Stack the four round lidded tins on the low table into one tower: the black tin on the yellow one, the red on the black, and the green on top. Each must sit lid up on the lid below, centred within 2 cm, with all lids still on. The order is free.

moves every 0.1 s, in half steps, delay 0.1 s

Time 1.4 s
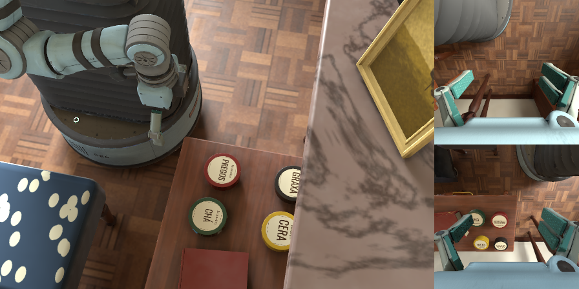C565 R470700360500600500521500598120e411654367 L488700491500600500521500598120e433661503

hold
R500504500 L500504500
R500514500e500514500 L500514500e500514500
R500526500e500528500 L500526500e500530500
R500538500e500540500 L500538500e500540500
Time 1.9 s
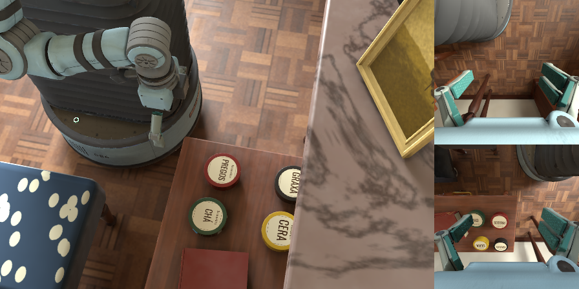C565 R470703360500600500521500598120e411657367 L488703491500600500521500598120e433664503

R500548500e500542502 L500548500e498542500
R500552500e499544504 L500552500e496542501
R500544500e500542502 L500544500e498540500
R500538500e500540500 L500538500e500540500
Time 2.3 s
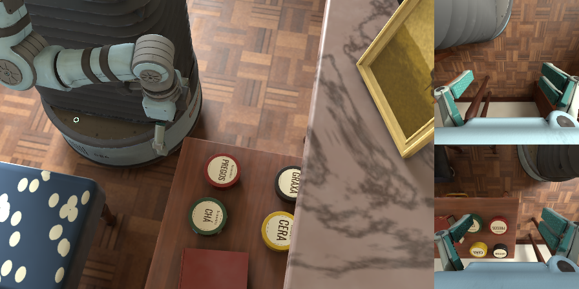C565 R470714360500600500521500598120e411666368 L489714491500600500521500598120e432673504

R500538500e500540500 L500538500e500540500
R500538500e500540500 L500538500e500540500
R500538502e500540500 L500538500e500540500
R500538500e500540500 L500538500e500540500
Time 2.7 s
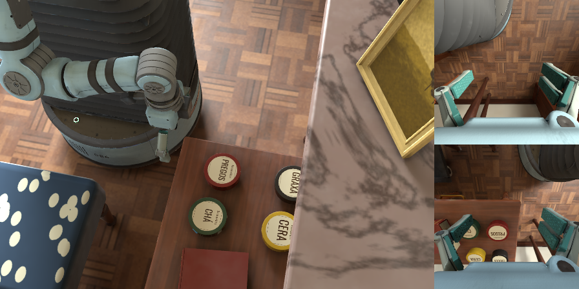C565 R470723360500600500521500598120e411675368 L489723491500600500521500598120e432682504

R500538500e500540500 L500538500e500540500
R500542500e500542500 L500542500e500542500
R500540500e500542500 L500540500e500542500
R500536500e500540498 L500536500e502542500
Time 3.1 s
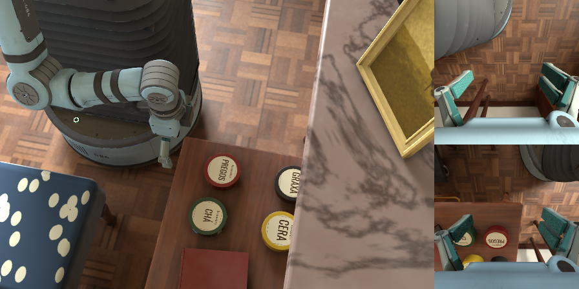C565 R470732360500600500521500598120e411684368 L489732491500600500521500598120e432691504

R500526500e501538494 L500526500e504542499
R500512500e501522496 L500512500e502524499
R500504500
hold
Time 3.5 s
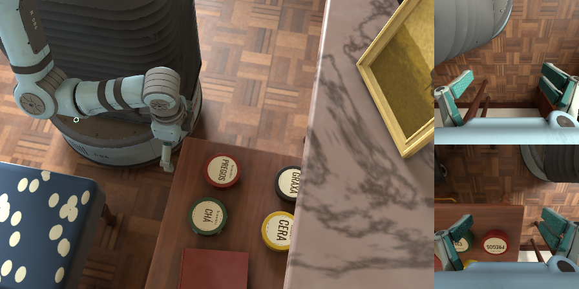C565 R470735360500600500521500598120e411689367 L488735491500600500521500598120e433697503

hold
hold
R511500496500500500490
R527500492499502498500
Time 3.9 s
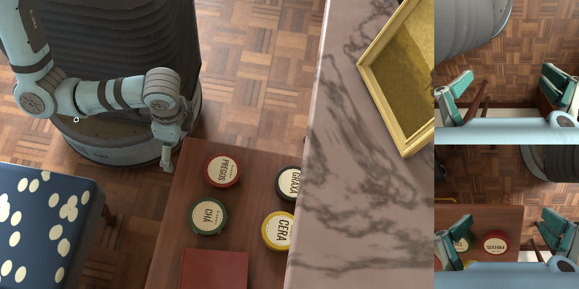C565 R470735360500600500521500598120e411689367 L488735491500600500521500598120e433696503

R544498486498510491500 L500502500
R560498481496518483500
R564498480493522478500
R566496480491524475500
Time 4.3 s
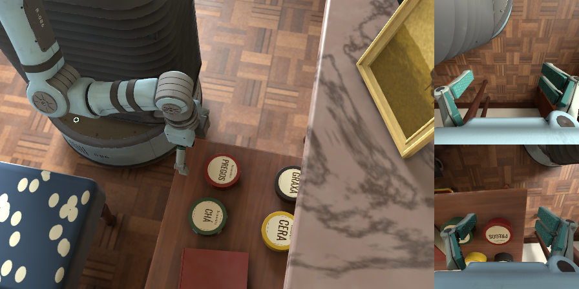C565 R482735356510600497532500595110e419689368 L488735491500600500521500598120e433696503

R564496480489524475500
R564496480487524474500
R562496480486524474500
R562496480485526476500
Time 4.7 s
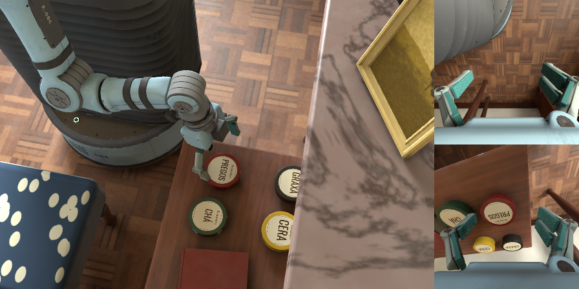C565 R495735352523597488547500588110e423689371 L488735491500600500521500598120e433696503

R562496480485526476500
R562496480483524477500
R562496480483524477500
R560496479483524477500
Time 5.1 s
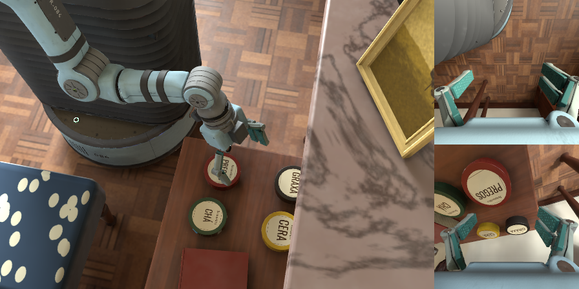C565 R508734347534590472563500578110e430690377 L488735491500600500521500598120e433696503

R563494478480526479500
R563494478478526480500
R562494480479522483500
R562494482483518486500
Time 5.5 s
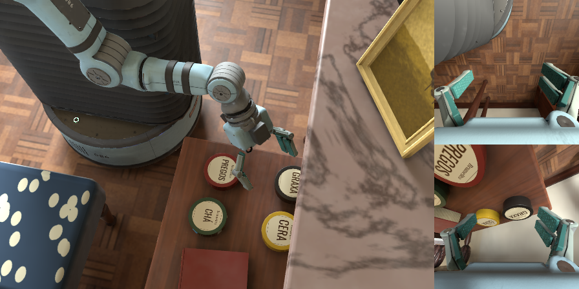C565 R522734342538580454577501564110e440688383 L488735491500600500521500598120e433696503

R550494487490512489500
R535496492
R515496495497500497500
R504498499
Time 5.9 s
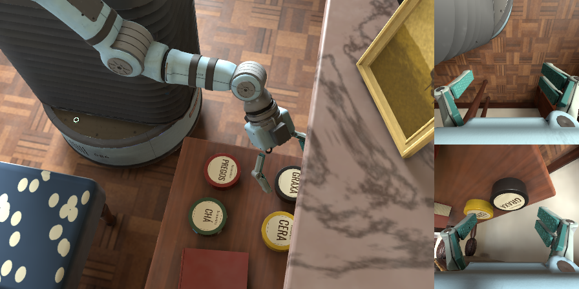C565 R531733339538575446581500558110e452683386 L489735491500600500521500598120e433696503

hold
hold
R502510500
R502522499
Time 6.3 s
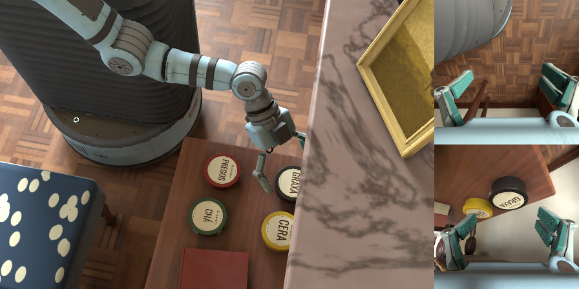C565 R532734339539574445581500558110e452682386 L488735491500600500521500598120e433696503

R505536497
R507544496
R507534497
R504522501502500500460
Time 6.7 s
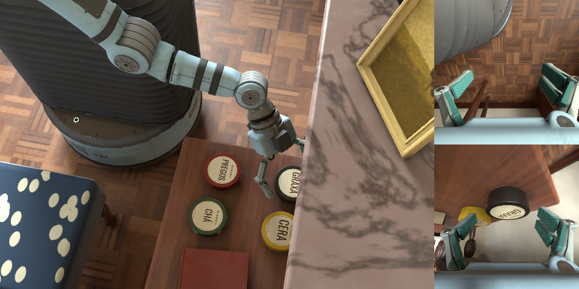C565 R533741339539574445581501558110e455680385 L489735491500600500521500598120e433696503

R501512502502500500460
R500504500500498500460
hold
hold
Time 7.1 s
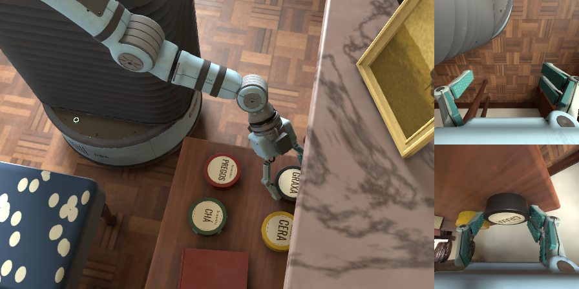C565 R533743339539574445581501559084e457678385 L488735491500600500521500598120e433696503

hold
hold
R500490500
R500474498
R498452491500494498500
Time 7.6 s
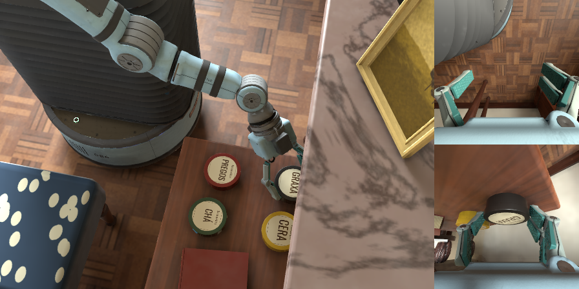C565 R533742339539574446581500559084e456679385 L489735491500600500521500598120e433696503

R494440482500486500500
R488450462500476500500
R482470444500468500500
R480486434500466500500
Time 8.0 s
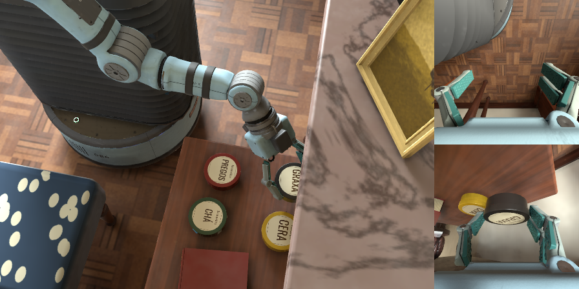C565 R531731333546575452572500569084e447683377 L488735491500600500521500598120e433696503

R479496430500464500500
R477500431500466500500
R478500435500470498500
R482498446500480498500
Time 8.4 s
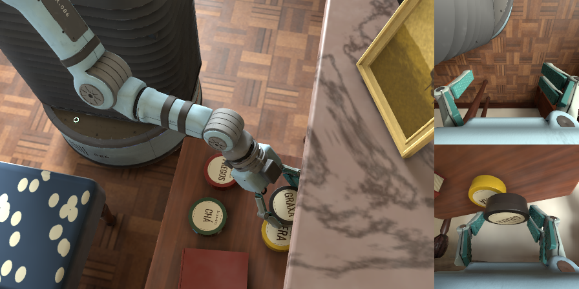C565 R527731319557575466552500585084e440679363 L488735491500600500521500598120e433696503

R488498464498490500500
R494498482
hold
hold
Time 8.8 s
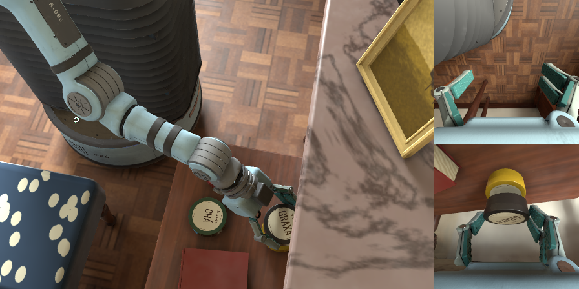C565 R525730312559574469545500589084e439677359 L488735491500600500521500598120e433696503

hold
R500508500
R498514500
R498520500
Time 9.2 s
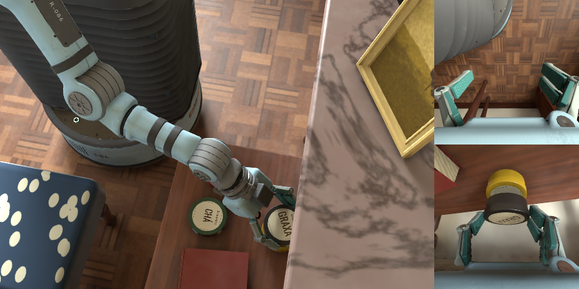C565 R525732312559574469546500589084e440677360 L488735491500600500521500598120e433696503

R500522502
R500516500
R500512500
hold
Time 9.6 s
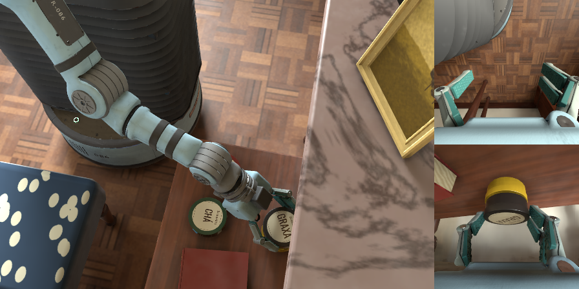C565 R525736312559574469546500589084e441677360 L488735491500600500521500598120e433696503

hold
R498502500
R498502500502500500526
R500500500
R500500500500500500500
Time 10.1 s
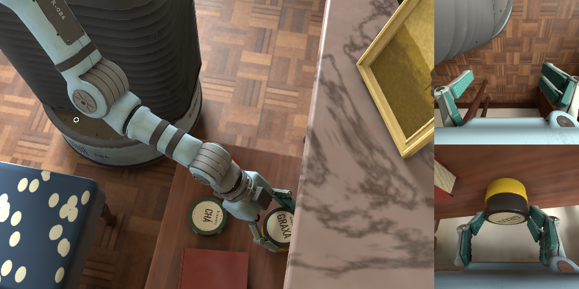C565 R525736312559575470546500589088e442677360 L488735491500600500521500598120e433696503

hold
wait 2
R500498500
hold
R496496501
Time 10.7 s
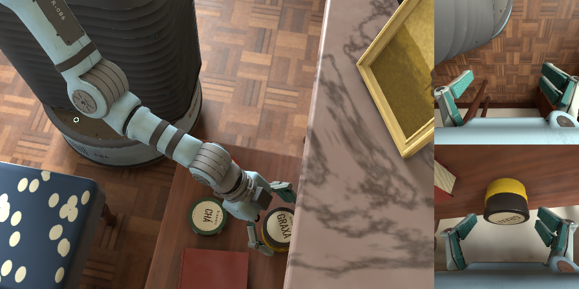C565 R525736312559574469546500589110e441677360 L488735491500600500521500598120e433696503

R486492509
R471490520500504500500
R451486536500510500500
R440486554500518500500
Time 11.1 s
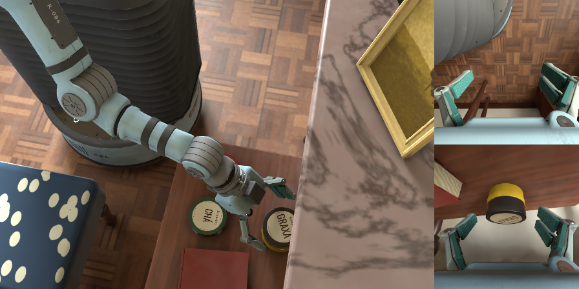C565 R518734317558574467549500587110e431682361 L489735491500600500521500598120e433696503

R437492567500528498500
R442498571500534498500
R444500573498536500500
R446502574498536500500
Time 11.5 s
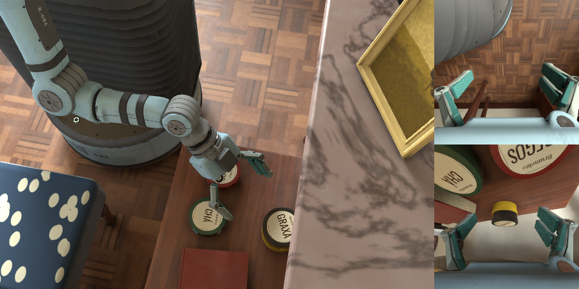C565 R505732332549574454568500573110e418691373 L488735491500600500521500598120e433696503

R448502572500536500500
R454502565500530500500
R469502546498518500500
R481502530
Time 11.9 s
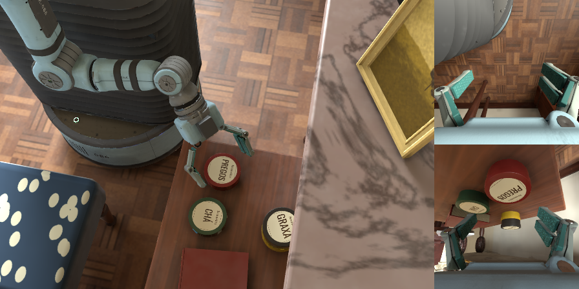C565 R495732345540573444581500558110e413696389 L488735491500600500521500598120e433696503

R491502512
hold
hold
hold
R500510500
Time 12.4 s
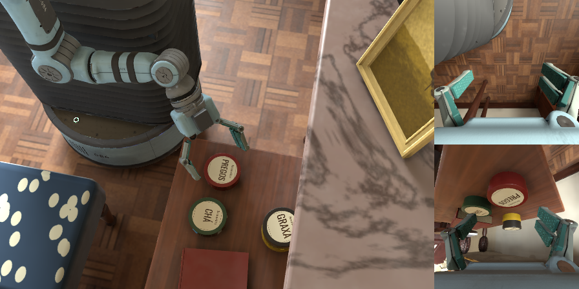C565 R494732347539573444582500557110e412696391 L488735491500600500521500598120e433696503

R502524500
R502538500
R502546500
R501540502502500500500
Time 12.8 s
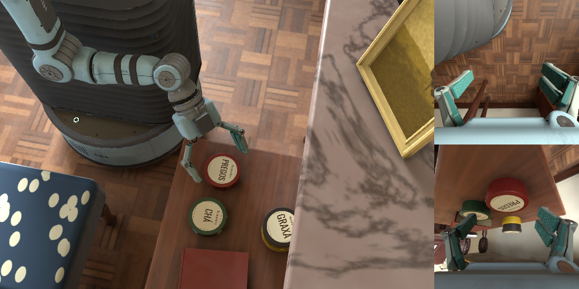C565 R494739347539573444582500557110e413696392 L488735491500600500521500598120e433696503

R500522502502500500460
R500510502
R500506500
R500502500
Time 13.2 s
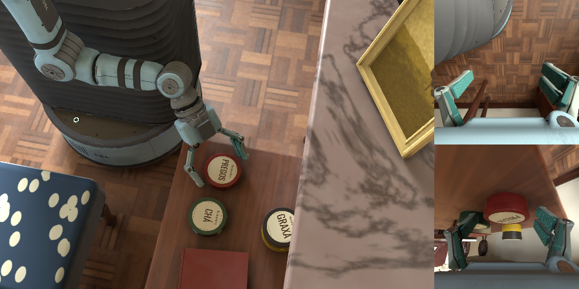C565 R494744347539573444582500557090e414696392 L488735491500600500521500598120e433696503

hold
hold
hold
hold
R500490500
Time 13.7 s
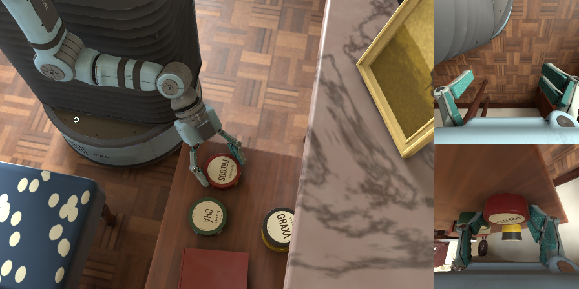C565 R494744347539573444582500557084e413696392 L488735491500600500521500598120e433696503

R502476499
R509456488500496500500
R520440478498492500500
R531440464498482500500
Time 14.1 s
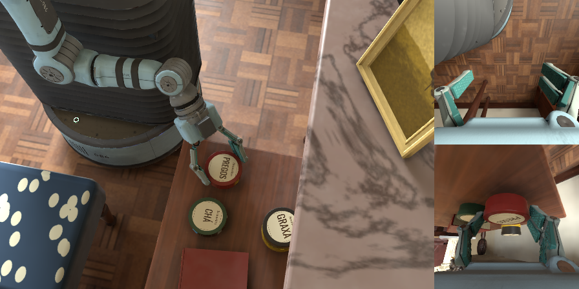C565 R496735345541573446580500560084e414695388 L488735491500600500521500598120e433696503

R540452454500472500500
R545464447500466500500
R548472443500466500500
R550480444500466498500
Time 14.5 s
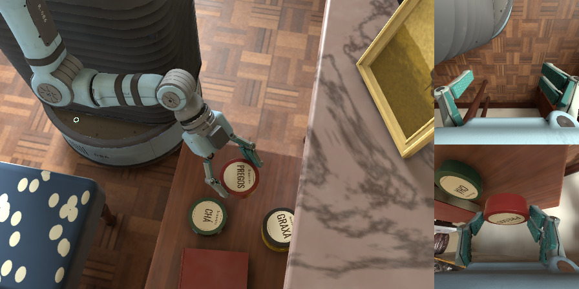C565 R506727334552574456564501577084e418690371 L488735491500600500521500598120e433696503

R550486442500466498500
R549490441500466498500
R549490441500466498500
R547492441500470500500
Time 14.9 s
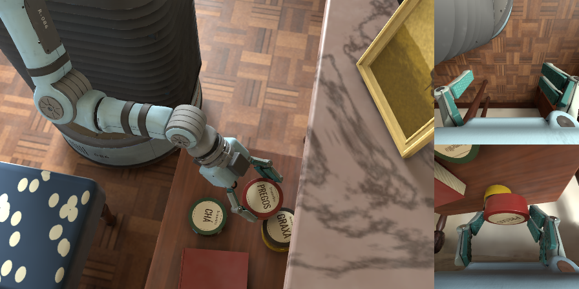C565 R518725321562574472542500591084e426682359 L488735491500600500521500598120e433696503

R541492446498478500500
R532494460499486498500
R518494475
R507496487
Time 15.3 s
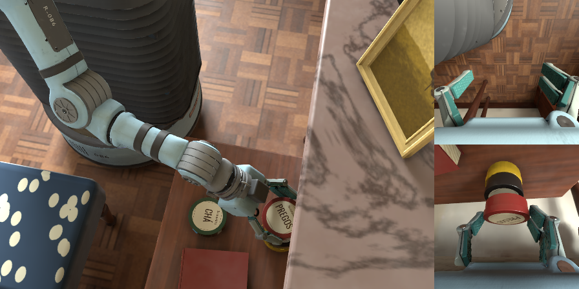C565 R524724313565573479531499595084e434677355 L489735491500600500521500598120e433696503

hold
hold
hold
R500508500
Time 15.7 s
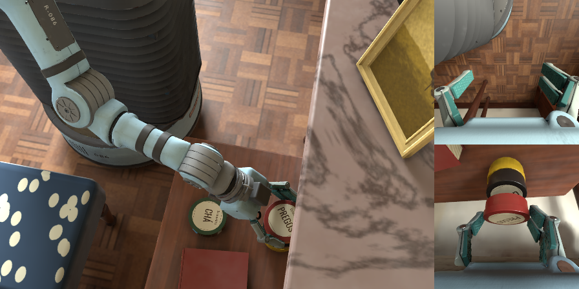C565 R525724312565573478532500595084e436676355 L488735491500600500521500598120e433696503

R500514500
R500518500
R500520500
R500518500
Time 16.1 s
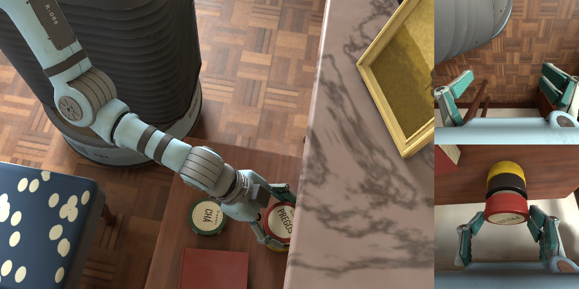C565 R525728312565573479531500595084e437676356 L488735491500600500521500598120e433696503

R500512500
R500506500
hold
hold
R500502500500500502526
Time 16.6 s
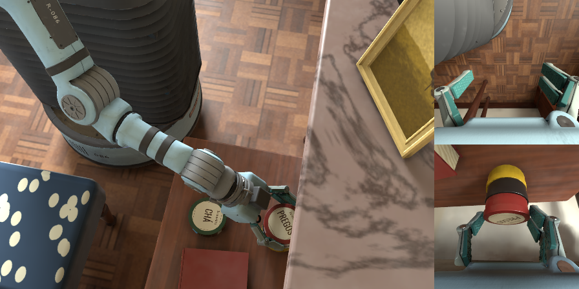C565 R525729312565573478532500595084e438676356 L488735491500600500521500598120e433696503

R500500500
hold
hold
hold
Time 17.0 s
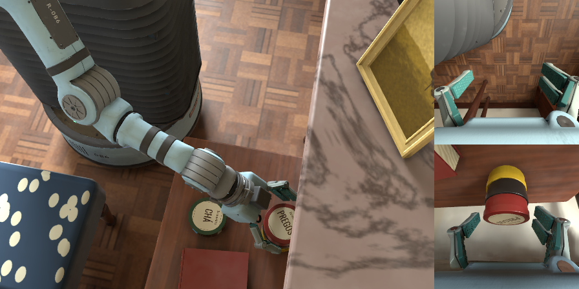C565 R525729312564573478532500595110e438676356 L488735491500600500521500598120e433696503

hold
R500498500
hold
R491496502
R480494508
R460494513
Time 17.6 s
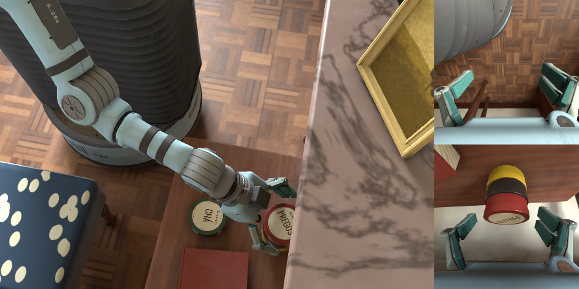C565 R524729312564573478532500595110e437676356 L489735491500600500521500598120e433696503

R438492518
R427492522500506498500
R432498519502520499500
R441502515502530499500
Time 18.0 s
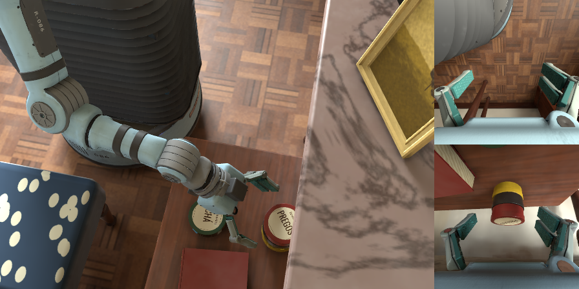C565 R510727316564573475536501593110e417680354 L488735491500600500521500598120e433696503

R448506512500534500500
R448506511500538500500
R449508509500538500500
R451512509498538500500
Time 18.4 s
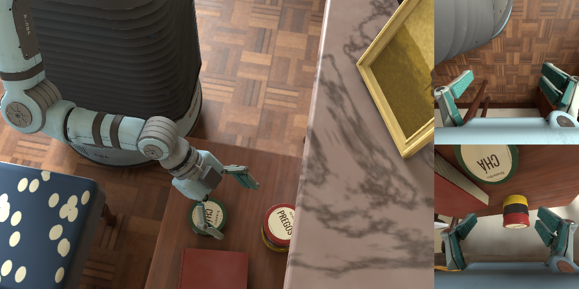C565 R500727319557573461557500582110e409682356 L489735491500600500521500598120e433696503

R451514507498538500500
R454514506500532500500
R462514505500520500500
R474510504500510500500
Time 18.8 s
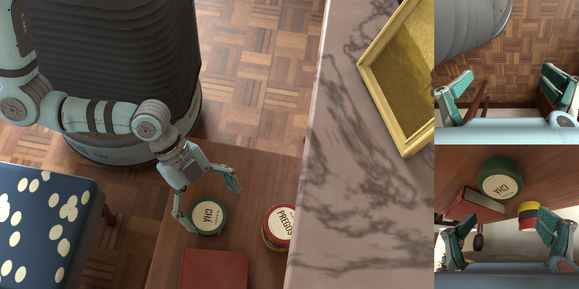C565 R488730320544572447577499564110e403686362 L488735491500600500521500598120e433696503

hold
hold
hold
R498512500
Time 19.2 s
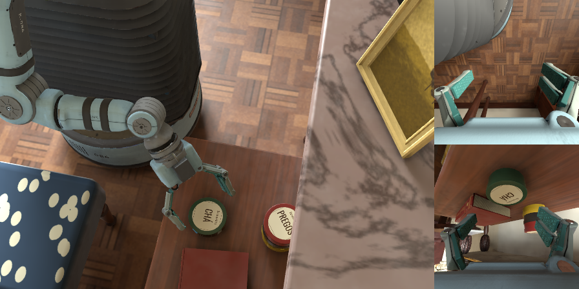C565 R486731321543572446579500562110e402686363 L488735491500600500521500598120e433696503

R498526501
R500542502
R500554502
R500544502
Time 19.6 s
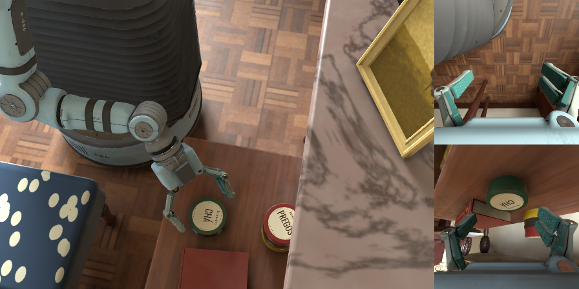C565 R486738320543572445579500561110e404688366 L488735491500600500521500598120e433696503

R500526502500500500460
R500512502500500500460
R500504500500500500460
R500500500500500500467
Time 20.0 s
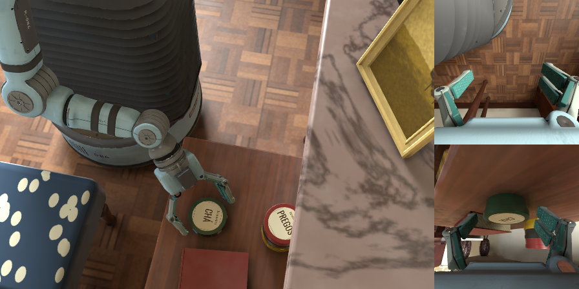C565 R486744321543572445579500561094e405689368 L488735491500600500521500598120e433696503

R500500500
hold
hold
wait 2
R500488500
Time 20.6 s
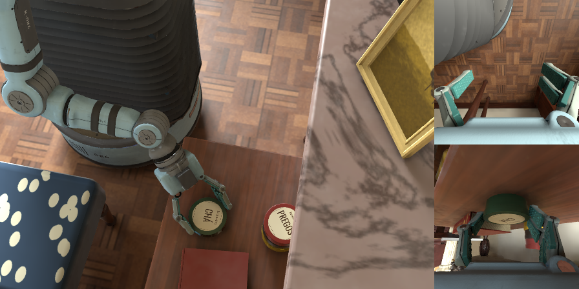C565 R486744321543572445579500561083e405689368 L488735491500600500521500598120e433696503

R500474500
R502450499500496500500
R507432497500490500500
R517422496500480500500
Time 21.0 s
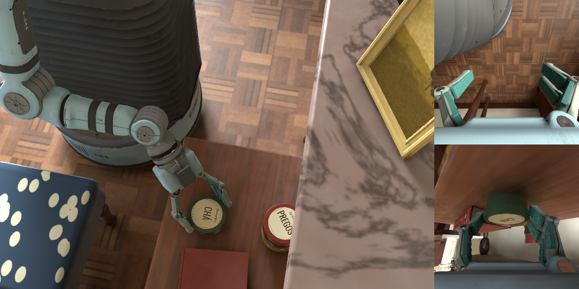C565 R486736321544572446578500563083e402686363 L488735491500600500521500598120e433696503

R528422494500470500500
R541430491500466500500
R554438488500464500500
R567454485500464500500
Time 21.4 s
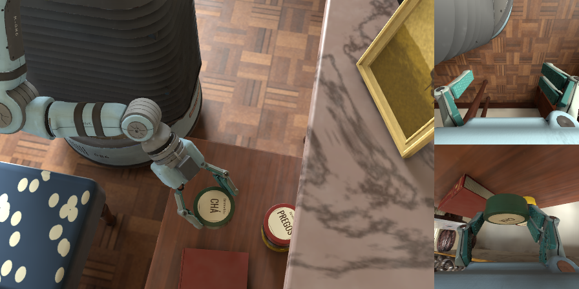C565 R493720319554572457562500578083e403677351 L488735491500600500521500598120e433696503

R574470482500466498500
R580484482500466498500
R582496482500466498500
R578504481499470498500
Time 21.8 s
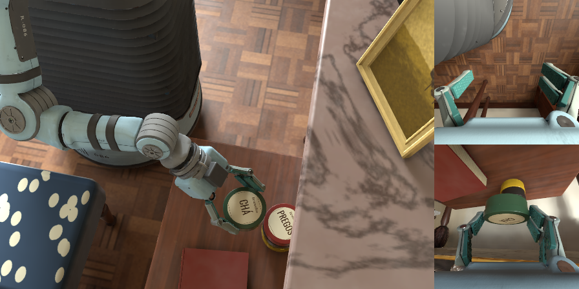C565 R507715316562573471543500590083e414676349 L488735491500600500521500598120e433696503

R570506483499476498500
R550504489499486498500
R532502493499494498500
R515500497
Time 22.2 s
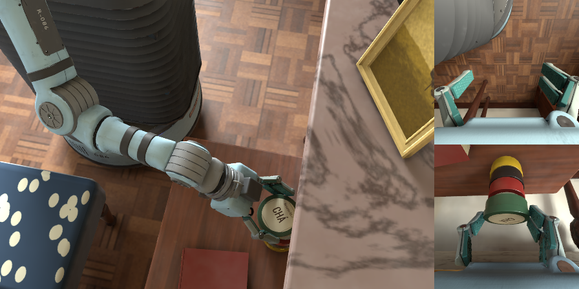C565 R523717312567572483525500597083e432674351 L489735491500600500521500598120e433696503

hold
hold
hold
R502506500
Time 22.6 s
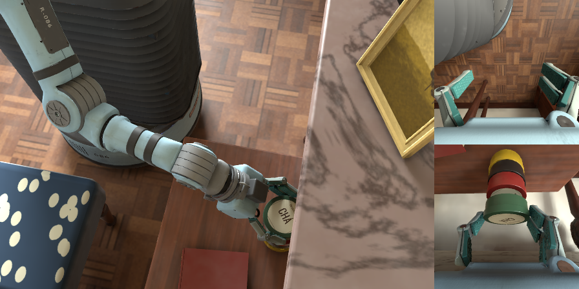C565 R524717312567572483525500597083e433674352 L488735491500600500521500598120e433696503

R502512500
R502516499
R502518499
R502516500
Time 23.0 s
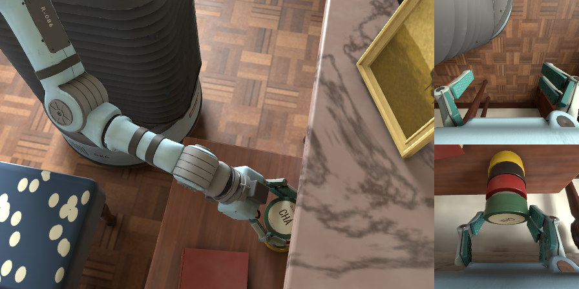C565 R524720312568572483525500597083e434674352 L488735491500600500521500598120e433696503

R502512500
hold
hold
hold
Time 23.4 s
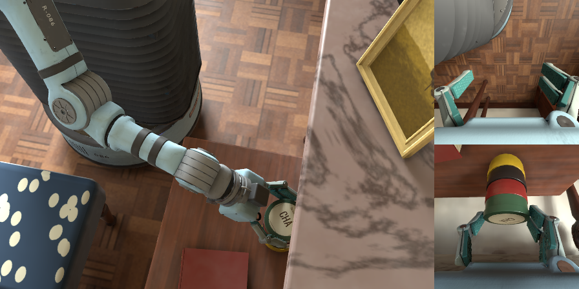C565 R525722312568572483525500597083e435675353 L488735491500600500521500598120e433696503

R500502498500500500527
R500500498
hold
R500498500
hold
